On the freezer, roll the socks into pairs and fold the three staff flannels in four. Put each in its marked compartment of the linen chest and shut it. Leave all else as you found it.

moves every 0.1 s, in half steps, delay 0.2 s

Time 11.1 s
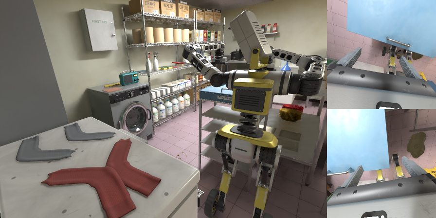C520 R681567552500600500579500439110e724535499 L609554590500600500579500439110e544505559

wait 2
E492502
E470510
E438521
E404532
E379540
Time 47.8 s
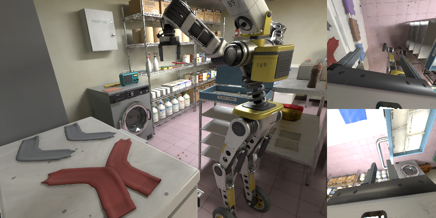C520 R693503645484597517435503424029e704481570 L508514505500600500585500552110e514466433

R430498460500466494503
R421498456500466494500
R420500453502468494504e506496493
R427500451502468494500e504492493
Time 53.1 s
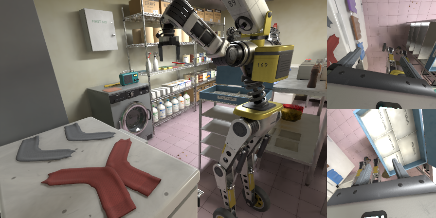C520 R627530591500600499582501557060e697486578 L507514499500600500583500556110e516466428

B500500558
B500500548
B500500533
R502500501 L501500503 B501500515
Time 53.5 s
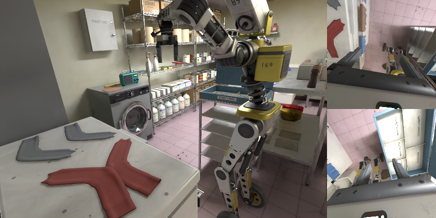C520 R605530589500600499571500571060e677486590 L504514477500600500571500570110e526466409

R503500502 B507500503
B519500499
B534500499
B547500500
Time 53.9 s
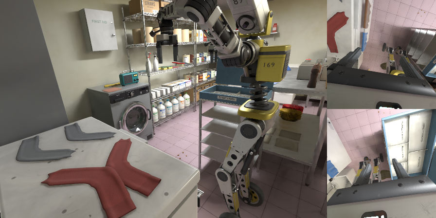C520 R598529588500600500566500575060e669486593 L504514470500600500567500574110e530466404

B555500500
B559500500
B559500500
B555500501
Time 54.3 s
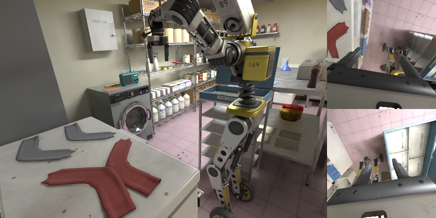C520 R584530601500600500566500575060e656486606 L490514483500600500567500574110e516466416

B546500500
B534500500
L504498498 B520500500
B507500501
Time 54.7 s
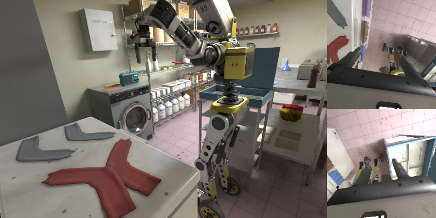C520 R566530617500600499566500575060e638486622 L472514499500600500567500574110e498466432

B501500505
R502498497 B503500512
B509500519
B513500526
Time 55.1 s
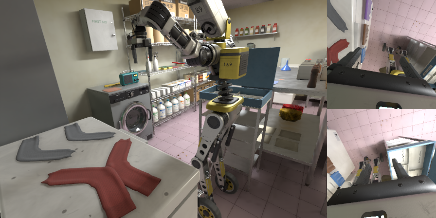C520 R562530620500600499566500575060e633486625 L468514502500600500566500575110e495466435

B516501533
L501500498 B519501539
R498500499 B522501545
B525501551
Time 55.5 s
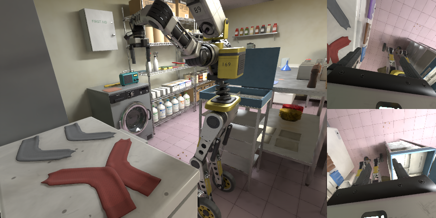C520 R550530621500600499560500580060e620486631 L465514496500600500561500580110e497466432

R497500500 B527501557
L500500497 B529501562
B531502567
B533502571
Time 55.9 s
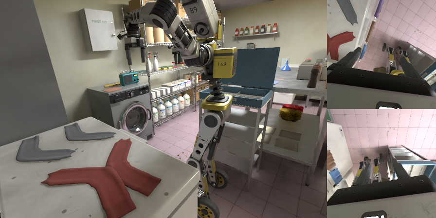C520 R524530620500600499547500588060e592486641 L460514484500600500548500588110e501466425

B535503574
B536503577
B537503580
R499500498 B538503582
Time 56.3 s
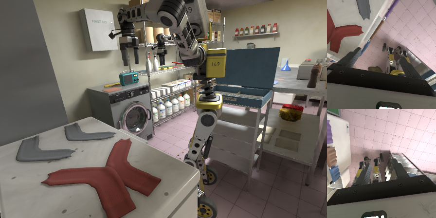C520 R490530613500600499528500596060e552486647 L456514466500600500528500596110e509466417

B539503583
B540503584
B540503585
B539503585
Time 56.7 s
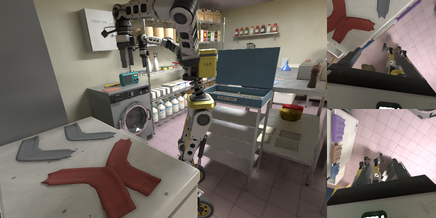C520 R454530595500600500503500600060e505486644 L457514444500600500504500600110e520466409

B538503583
B538503582
B538503580
B536502577
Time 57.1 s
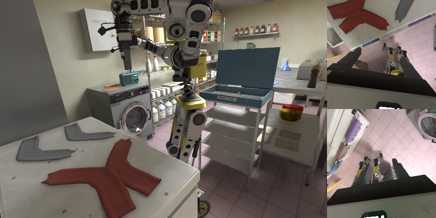C520 R422530568501600500478500598060e459486628 L463514423500600500478500598110e532466405

B534502573
B532502570
B531502566
R500500500 B529502561
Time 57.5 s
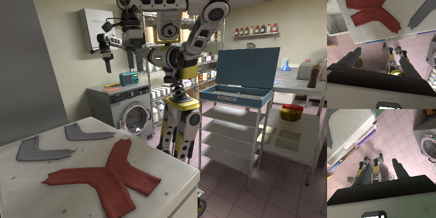C520 R399530536501600500456500590060e421486604 L473514405500600500456500590110e545466404

B526501555
B523501550
B521501544
L500500500 B518501538
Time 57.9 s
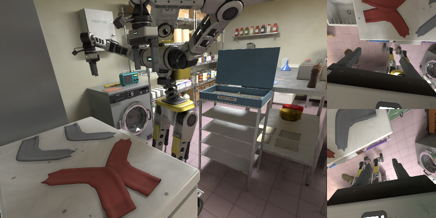C520 R387530508501600500440500580060e396486579 L483514392500600500440500580110e554466405

R499500502 B515500531
R501500503 L499500502 B511500525
B508500518
R501500503 L499500502 B505500511
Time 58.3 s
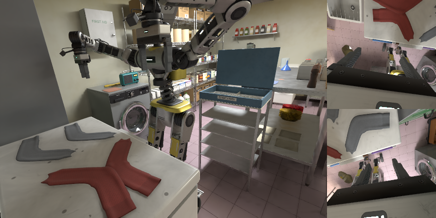C520 R382530489501600500431500572060e383486560 L491514386500600500431500573110e560466407

hold
hold
L500498500
hold
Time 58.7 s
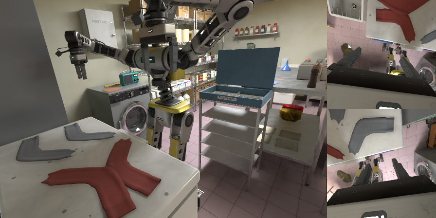C520 R380530484501600500428500570060e379486555 L494514384500600500429500570110e562466407

hold
hold
hold
E498500
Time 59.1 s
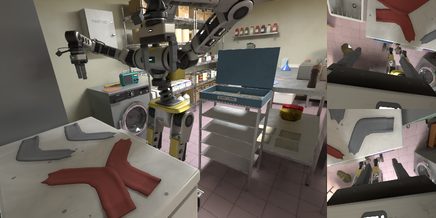C520 R381530484501600500428500570060e379486555 L494514384500600500429500570110e562466407

E483502
E457505
E424508
E393511
E368514
